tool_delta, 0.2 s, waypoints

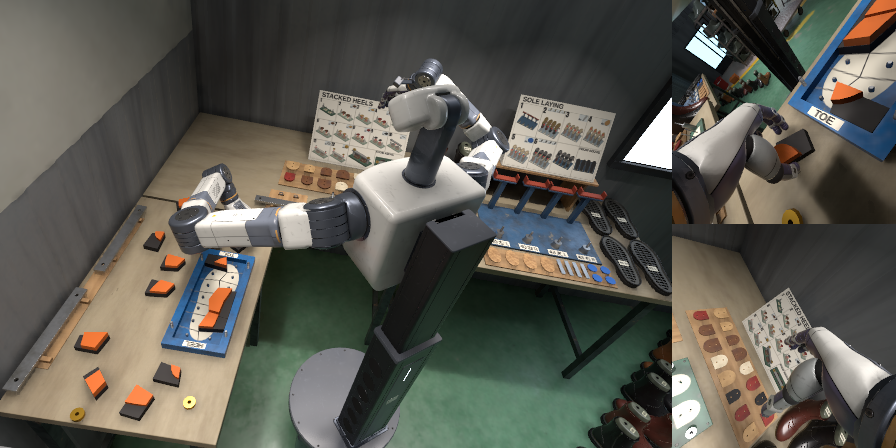R 313 689 1349, 0 100 0, -50 0 86, 96, tips 15 -12 123, 21 106 124, 4 106 125, -13 107 122, -28 104 102. L -156 1028 977, 0 100 0, -87 0 49, 56, tips 15 -11 124, 23 -82 125, 7 -82 125, -10 -40 66, -21 -39 60. Camera 1066, 11 68 73, 99 -16 0

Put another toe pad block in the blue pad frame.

R500500500 L501500514500500500499t500500500i500501500m500500500r500500500l500500500
